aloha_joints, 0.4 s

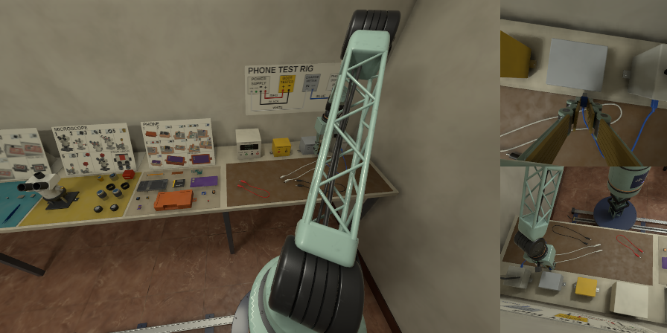R joints 65 57 84 2 37 -30, 423 -825 61, 3 -2 -100, -59 -81 0, 16. Torso joints 180. Base. Camera 40 154 830, 53 -49 -69, -68 -73 0
[1.133, 1.003, 1.459, 0.029, 0.646, -0.521, 0.09, 0.180, 0.000, 0.000, 0.000]

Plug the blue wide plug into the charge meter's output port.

[1.128, 1.012, 1.435, 0.028, 0.661, -0.516, 0.00, 0.180, 0.000, 0.000, 0.000]
